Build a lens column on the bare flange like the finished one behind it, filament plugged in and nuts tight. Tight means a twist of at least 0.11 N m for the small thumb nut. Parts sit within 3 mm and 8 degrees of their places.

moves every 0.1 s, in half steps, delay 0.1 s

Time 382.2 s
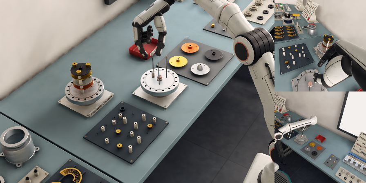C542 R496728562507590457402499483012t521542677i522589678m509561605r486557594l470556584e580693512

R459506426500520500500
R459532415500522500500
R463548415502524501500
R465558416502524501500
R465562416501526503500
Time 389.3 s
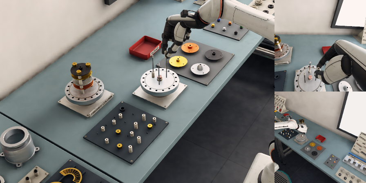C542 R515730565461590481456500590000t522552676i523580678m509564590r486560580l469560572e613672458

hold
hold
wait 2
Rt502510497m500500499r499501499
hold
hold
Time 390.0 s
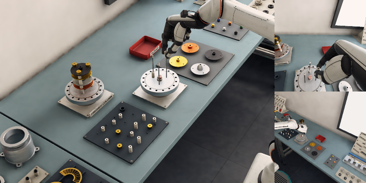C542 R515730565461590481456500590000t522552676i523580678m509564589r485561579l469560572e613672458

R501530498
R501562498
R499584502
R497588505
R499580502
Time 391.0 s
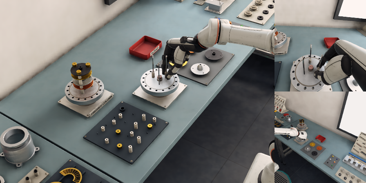C542 R515755565461590481456500590001t522550677i523580678m509564589r485561579l469560572e611672462

R500496500t500498500i500502500
Rt500495500i499507500m500499502r500499502l500499502
Rt500495500i499507500m500500503l500500504
Rm500498510r500498508l501498505
R501494498m500499506r500498506l502497508
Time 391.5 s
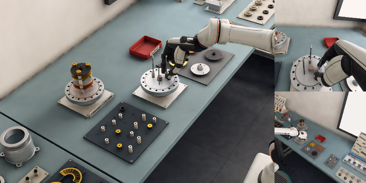C542 R515755565461590481456500590009t521544677i522587677m509563592r485560582l468559575e611672461

R501468498i499501501m499499510l501498505
R503438499m499500507r500500503
R504410500m500500506r500500503l500500502
R501398498t500499500i500500499r500500503l501500502
R496396491500504500500r500500503l501500502
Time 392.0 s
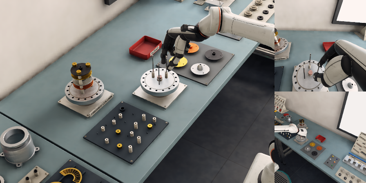C542 R515740565460590482457499590010t521544677i522589679m509561604r486558590l469556582e613672459

R490412478498510499500i500501500m500500501r500500503l501499502
R476448449498516499500
R461486423500522500500r500499502
R456516411500524500500
R457530414500522500500
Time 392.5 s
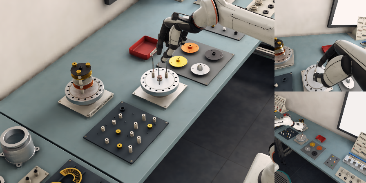C542 R509726553458590488471499596011t521543677i522590678m509561605r486557594l470555585e619673453

R459544419498522499500
R461554423498524499500
R464564426499526502500
R465570427499526502500
R468578427498526499500
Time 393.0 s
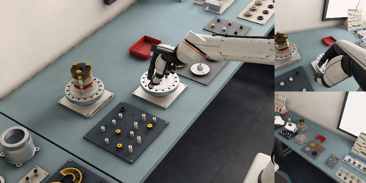C542 R500740531456590498494499600011t521543677i522590678m509561605r486557594l470555585e626674455

R472578431498526499500
R480576445497524501500
R489570466497518501500
R497552485497512498500
R500524496
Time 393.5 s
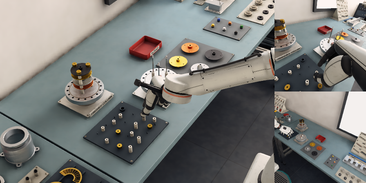C542 R495759517457590508515498599012t521543677i522590678m509561605r486557594l470555585e617672462

R502504501497500501500
hold
hold
R501512507
R500526512
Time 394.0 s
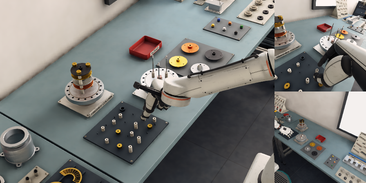C542 R495761517457590507516500599012t521543677i522590678m509561605r486557594l470555585e615672462

R501530510
R502524505t500503500i500497500
R502514504t500505500i500495500
R502504501i500494500
R502500501t500504500i501494500
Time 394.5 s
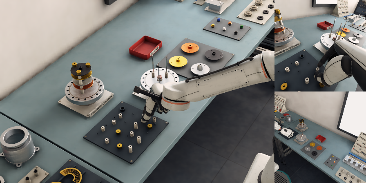C542 R495767519457590507516500599006t521546677i522586678m509561605r486557594l470555585e612672462

Rt500504500i501494500
R500500500t500504500i501494500
Rt500504500i501494500
Rt500501499i500497499
R502500501t500505498i500495497m500500498r500501498l500500498
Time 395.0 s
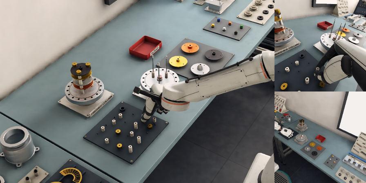C542 R495768518457590507516500599000t522550677i523579679m509561605r486557594l470555585e612672462

Rt501510497i501492497m500499495r500500496l501500496
Ri501491497r500500496l501501496
Rm500500495r500500496l501501496
R503498502i502490497m500500495r500500496l501501496
Rt501509497m500500496r500501496
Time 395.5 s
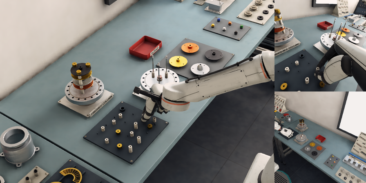C542 R495768519457590507516500599000t521551676i523579678m509561599r486557588l470556579e612672462

Rm500500496r500501496l500501497
Rt501510497i501491497m500500496r500501496l500501497
Rm500500496r500501496l500501497
R502496501m500501496r500501497l500501497
R502492501
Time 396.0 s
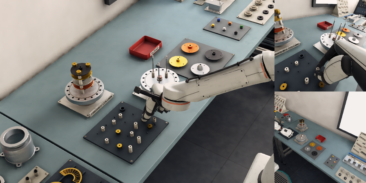C542 R495768519457590507516500599000t521551676i523578678m509561592r486558582l470558574e612672462

R502488501m500502498r499502498l500501499
R500486500
R500472500500504500500
R503448499500512500500
R506430506500522500500
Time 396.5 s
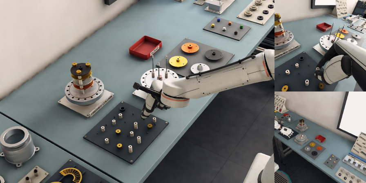C542 R495764519457590508517500598000t521551676i523578678m509564590r486560580l469559572e613672462

R510422519500530500500
R514422533499536497500
R518424542499538497500
R519430548500538500500
R519430552500538500500
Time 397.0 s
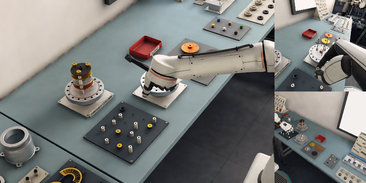C542 R499742526461590520547500588000t521551676i523578678m509564590r486560580l469559572e610672463

R521430553501538498500
R522428554501538498500
R526440560501536498500
R532458573501538498500
R530488570501536498500
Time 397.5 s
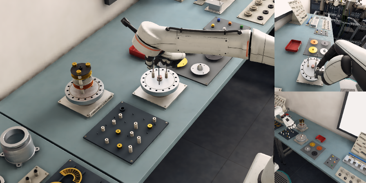C542 R506724540471590532574500567000t521551676i523578678m509564590r486560580l469559572e599673466

R522518551503528499500
R514526528503518499500
R507514511
hold
R503500499
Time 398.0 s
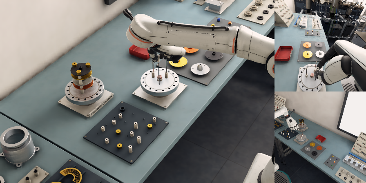C542 R510726550477590537585500553000t521551676i523578678m509564590r486560580l469559572e592674470

R503500499500502500500
hold
hold
R504502500
R505508498
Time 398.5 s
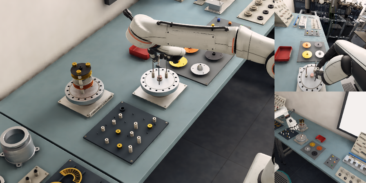C542 R510727550478590537585500552000t521551676i523578678m509564590r486560580l469559572e591674470

R504512500
R503512502
R503508502
hold
R503498499
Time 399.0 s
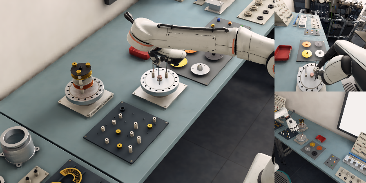C542 R511730550478590537585500552000t521551676i523578678m509564590r486560580l469559572e592674470

hold
hold
hold
R503528499
R504560498
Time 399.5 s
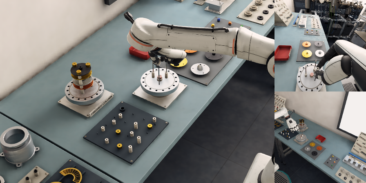C542 R511730550477590537585500552000t521551676i523578678m509564590r486560580l469559572e592674470

R503582499t502509498m500500499r500501499
R503586499
R503580499
R501564498t502508498i501494498
R503538499t500503499i500498499
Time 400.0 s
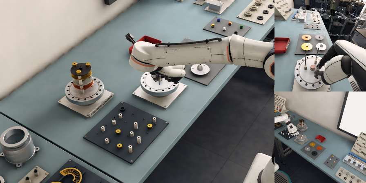C542 R511749550478590537585499552000t521551677i523578678m509564589r486561580l469559572e590675470

R503514499t500499500i500501500
Rt500498500i500501500
R502498501t500498500i500502500
Rt500498500i500502500
Rt500495500i499507500m500499503r500499502l500499502
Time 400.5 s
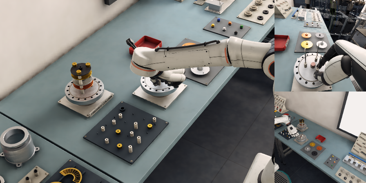C542 R511755550478590537585500552003t521548677i523580678m510564589r486561580l469559572e589675471

Rt500495500i499508500l500500504
Rt500497500i499507500m499499509r500498508l501497507
Rm499499506r500498506l501499504
R503494499l501498506
R502470501m500500503r500500503l501498504
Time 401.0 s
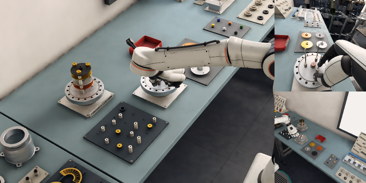C542 R511755550478590537585500552011t521543677i522590678m509562597r486558587l469557579e589675471

R501440503m500500503r500500503l501498504
R503412502m500500503r500500503l501500502
R505396498m500500503r500500503l500500502
R502396497m500500503r500500503
R499416497m500500503
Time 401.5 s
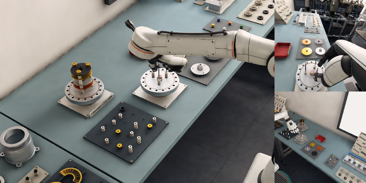C542 R511734550477590537585500552011t521543677i522590678m509561602r486558592l469555584e592674470

R498450499m500500503l501500500
hold
hold
R502500501
hold
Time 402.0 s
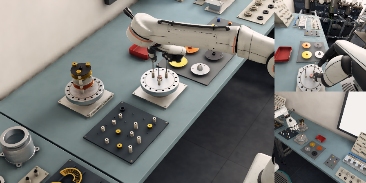C542 R511725549478590537585500552011t521543677i522590678m509561605r486558593l470555585e592674470

Rt500496501i500507502m499500505
Rt499479503i500521503m498506529
Rt500462502i502538502m497536559
Rt500451498i507540499m498569561
Rt501463496i510534496m501576537
Ri509519496m503543509
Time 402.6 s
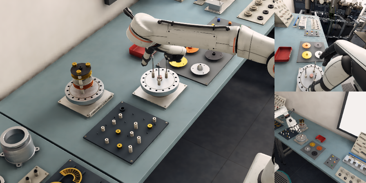C542 R511725549478590537585500552107t521496678i527635680m506615675r486558593l470555585e592674470

Rm503521500
hold
hold
R509480512498488499500t500510501i500495501m500492500
R516464528497476498500t500515501i500490501m500488500
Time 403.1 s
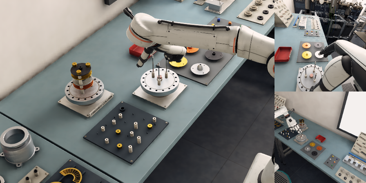C542 R511725550477590537585500553136t521485675i534648677m509648678r486558593l470555585e592674470

R525472544495468497500t500515501i500488500m500488500
R528494555493464496500t500513500i500489500m500488500
R531508563494464494500t500513500i500489500m500488500
R531512566496464495500t500514500i500488500m500488500
R531516563496462495500t500506500i500489500m500488500
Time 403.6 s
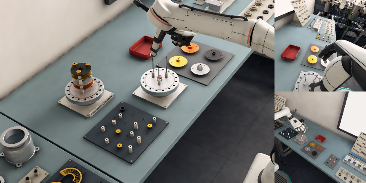C542 R517722564472593523564500577096t522510677i534628678m509627678r486558593l470555585e601673468

R533518560497462494500t500503500i500489500m500495500
R531520559499464493500t500503500i500495500m500495500
R531524559499464493500t500499500i500501500m500499500
R529522558498464495500t500503500i500499500m500497500l500500499
R530520556500464496500t500501500l500501500
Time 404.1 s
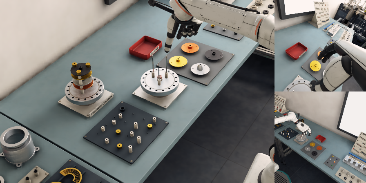C542 R524729581474596508533501594081t522515677i534618678m509617678r486558593l470555585e604672468

R529520558501464494500t500503500i500498500
R527524557502464492500t500507500i500497500m500496500r500500498l500500498
R526522559502464492500t500501500i500499500m500499500r500500501l501500500
R526522559501464494500m500501500
R526520559503464495500l500500501
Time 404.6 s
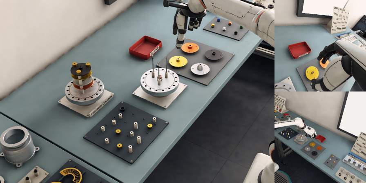C542 R530735597480598498498501600073t522520677i534615678m509614678r486557593l470556584e603673474

R526522556504464493500m500501500
R526524556504464493500
R526526556504464493500
R527526554506466494500
R527524554506466494500
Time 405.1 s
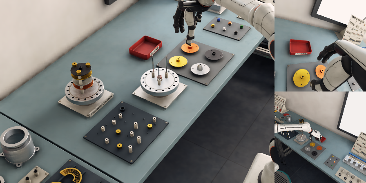C542 R536742612489599494464501593075t522518677i534615678m509615678r486557594l469556585e599676487

R527522554506464494500
R523522552506464494500
R522530547505464496500
R519540539505464496500
R514548524506468497500
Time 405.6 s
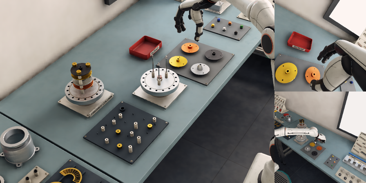C542 R541750627497600496435501576075t522518677i534615678m509615678r486557594l469556585e598682503

R507546511506476497500
R504528505504486498500
R503508499502496501500
hold
hold
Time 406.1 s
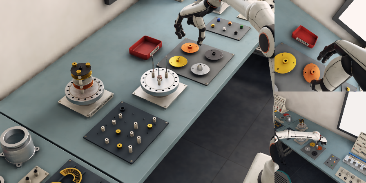C542 R542758629499600499424500564075t522518677i534615678m509615678r486557594l469556585e598686509

R499498497
hold
R498498496
R498496495
hold
hold
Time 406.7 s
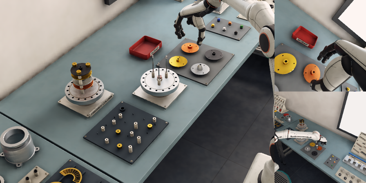C542 R542758629499600499424500565075t522518677i534615678m509615678r486557594l469556585e598686509

hold
R500522496
R499542493500502500500
R499546493
R503530495t500503500i500497500m500497500
R502514497t500505500i500495500m500495500
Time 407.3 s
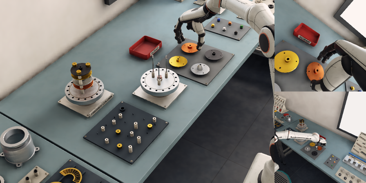C542 R542765628499600498424501565075t522518677i534615678m509615678r486557594l469556585e598686509

R501500498i500495500m500495500
Rt500504500i500495500m500495500
Rt500499500i500495500m500495500
Ri500494500m500500499
Rt500507499i500497499m500497499r500500498l501500499
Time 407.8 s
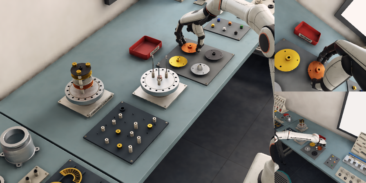C542 R542766628499600499424500565064t522523677i534608678m509609678r486557594l469556585e598686509

Rt500509499i499498499m500496499r500500497l501500497
Rr500500496
Rt500505500i500498500m500496500r500500497l500501497
R501498498t500504500i500498500r500501497
Rt500505499i500498500m500496499l500501498
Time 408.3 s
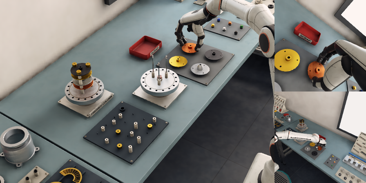C542 R542766628499600499424500565055t522529676i533604677m509607678r486557590l470556581e598686509

Rt500506499i500498500m500495499r500501498
Rt500507499i500498500r499500498l501500498
Rt500508499i500498500
Rt500509499i500498500m500494499r500500498
R499498497t501510498i500497499m499493498l500500499
R499494497t501511498r500501498
R501490498t501512498i499496499m500492498l500501499
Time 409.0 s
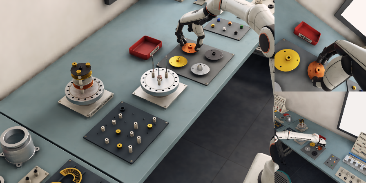C542 R542766628499600499424500565053t521530676i533602677m509607678r486558586l469557578e598686509

R502482497t501513498m500492498
R501462494t501514498i499495500m500491498r500501499l501500499
R495440488500498500500
R482426467t501516497i500494499m500490497r500501498l501500499
R471426442500496500500
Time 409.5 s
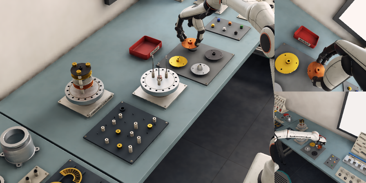C542 R541757626499600498424500565053t521530676i533602678m509607678r486559584l470557576e598685507

R461432427t502518496i499493498m500489497l500501499
R452438418500496500500
R449442416498496499500t502520496r499501498l500501499
R451442420498496499500
R454442419498496499500t502522495i499491498m499488496l501500499
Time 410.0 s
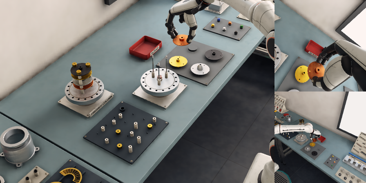C542 R529740606499600499422500562053t521530676i533602677m509607678r486560582l469559575e599678492

R458440421498494499500
R457440422t502524494i499490498m499487496r500500499l500500499
R452444422499496502500
R450454414499496502500t503525494m500486496r500501498l500500499
R454466412498496499500
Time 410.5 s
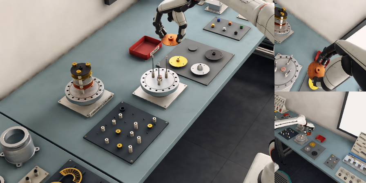C542 R518726587499600499420500560053t521530676i533602677m509606678r486560581l469559574e601674479

R453478404498496499500
R454492407497496501500
R466512430497496501500
R483528461
R494524485499498502500
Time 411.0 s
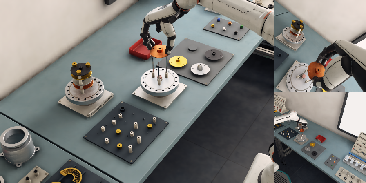C542 R506724562500600499418501557053t521530676i534602677m509606678r486561580l469559573e605672468

R500508496499498502500
R503498499
hold
hold
hold
R503498502
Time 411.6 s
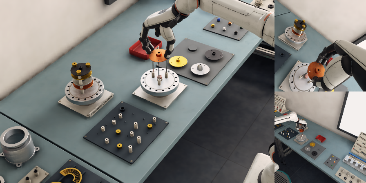C542 R505726561500600498417501556053t521530676i534602677m509606678r486561580l469559573e606672468

hold
hold
hold
R500504496
R498510495500502500500
R500512496
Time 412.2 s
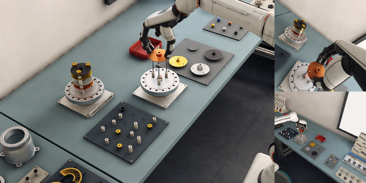C542 R505727561500600498417501556053t521530676i534602677m509606678r486561580l469559573e606672468

R501510498
hold
hold
hold
R500520500
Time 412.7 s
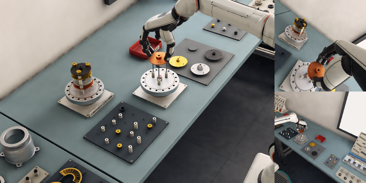C542 R505729561500600498418501557053t521530676i534602677m509606678r486561580l469559573e606672467

R500544500
R500560500
R503564499
R504560498
R504550498t503525494l500500499
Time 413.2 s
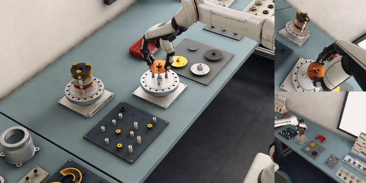C542 R505741561500600498418501557052t520530676i534601677m509606678r486561580l469559573e606672467

R503528499t502517496i499495499m500491497r500499502l501499502
R501508498t501502499i500504500m500500499r500497509l502497504
R501494498t501491501i500511501m500506500r500498507l501499507
R501494498t501489501i500512501m500507500r500498511l501499505
Ri500507500
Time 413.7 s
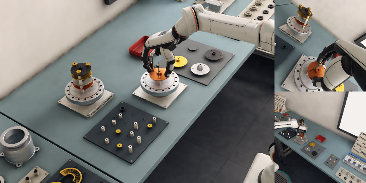C542 R505748561500600498418501557057t521529676i534606678m509608677r486558587l469556577e606672468

Rm500502500r500499504l500500502
Rr500500501l500500502
Rl500500502
R503494499l501500502
R502476501l501500502
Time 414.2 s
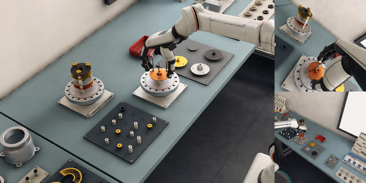C542 R505748561500600498418501557073t521519677i534613678m509614678r486557594l469556582e606672467

R499452502
R499428502l500499502
R499414502
R500418500
R501434498
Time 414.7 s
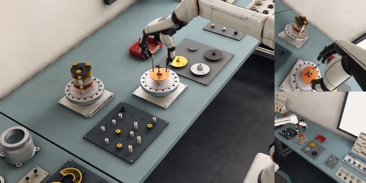C542 R505731561499600499418500557073t521519677i534613678m509614678r486557594l469555585e606672467

R501464498
R500488500
R500500500
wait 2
Rt500497500i499505501m499493498
Rt500486501i496516502m498475484
